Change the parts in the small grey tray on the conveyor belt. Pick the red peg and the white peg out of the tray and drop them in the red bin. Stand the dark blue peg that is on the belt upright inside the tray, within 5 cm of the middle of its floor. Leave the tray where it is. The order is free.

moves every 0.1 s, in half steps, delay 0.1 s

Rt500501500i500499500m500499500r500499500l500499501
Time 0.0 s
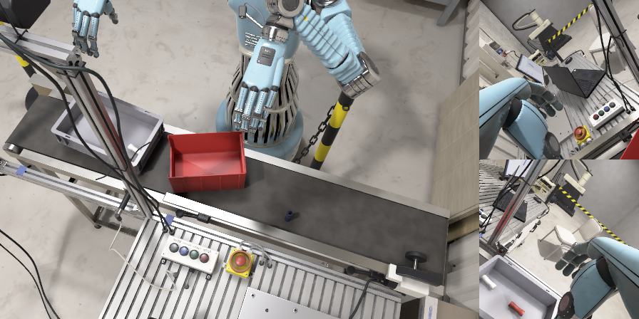C562 R408704456500600500468500405108t516523626i525655627m507655627r489656622l472656603e409709547 L510693390500600500531500595108t516477626i525345627m506345627r489344622l472344603e580694415

R500510496t500508502i500488500m500488500r500488500l501493503 L497492490e502490502
R497526488500502502500t500510502i500488500l500491503 L491480473e501470506
R491542479t500511500i500488500m500488500r500488500l500489501 L486468455e501454510
R489554473500504502500t500511499i500488500m500488500r500488500l500489499 L483460448e500450512
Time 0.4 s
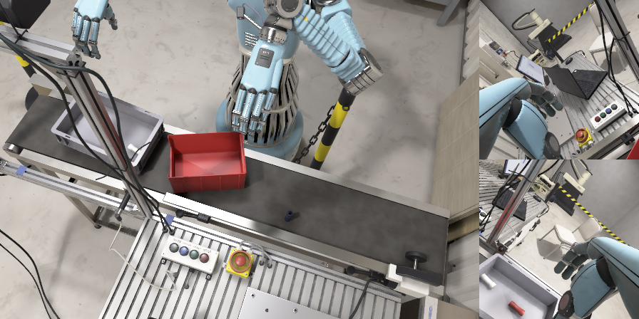C562 R407710453499600500468500405094t516533628i525643627m506643627r489644622l472646607e409710547 L508689384501600501531499595108t516477626i525345627m506345627r489344622l472344603e581689417

R486562469500504502500t500510499i500488500m500488500r500488500l500489499 L483460444e496450515
R488566467500504502500t500508499i500488500m500488500r500488500l500489500 L483458442e483456512
R486568468500504502500t500507499i500488500m500488500r500488500l500488500 L483462448
R486568466500504504500t500510500i500488500m500488500r500488500l500488500 L487468457
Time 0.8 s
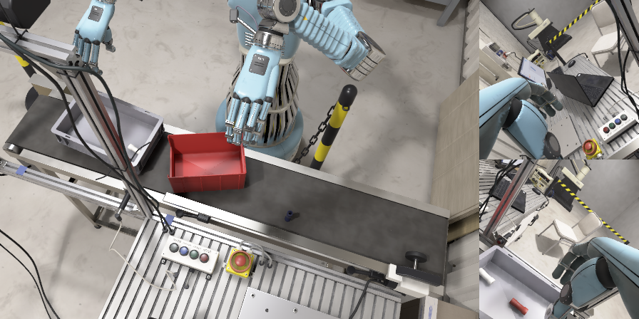C562 R404724446498600502465501406069t516542628i525627627m506628627r489628622l473630606e410712547 L505680372501600501532499595108t516477626i525345627m506345627r489344622l472344603e576679419

R486568466499506504500t500512500i500495500m500495500r500495500l500495500 L493480473
R488566465t500512500i500495500m500495500r500495500l500496500 L497492488
R488566467498504502500t500501500i500499500m500499500
R486568466500506504500t500504501i500493500m500495500
